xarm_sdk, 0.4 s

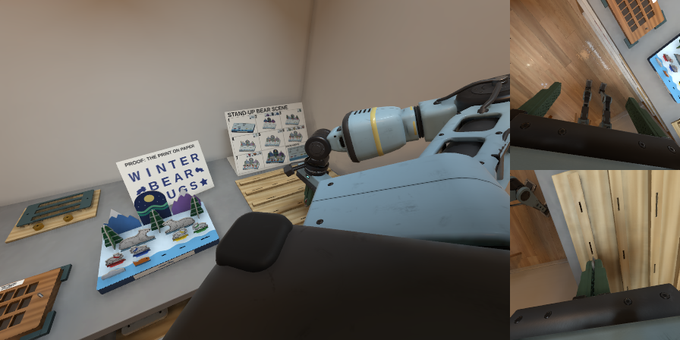R 170 -589 94, 0 0 -100, 78 -63 0, 2. L 493 125 331, 0 0 -100, 0 -100 0, 110. Base. Head -63 34. Camera 115 -79 542, 37 -74 -56, -89 -45 0
right.set_servo_cartesian([170.2, -589.3, 94.2, -179.9, -0.2, 51.3])
right.set_gripper_position(16)
left.set_servo_cartesian([493.5, 124.8, 330.6, 180.0, -0.1, 0.0])
left.set_gripper_position(850)
base.move(0.0, 0.0, 0.0)
head.move(-63.4, 34.0)

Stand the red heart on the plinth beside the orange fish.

right.set_servo_cartesian([239.2, -518.1, 104.7, -180.0, -0.7, 51.9])
right.set_gripper_position(0)
left.set_servo_cartesian([493.6, 124.6, 330.8, 179.9, -0.1, 0.0])
base.move(0.1, 0.1, 0.0)
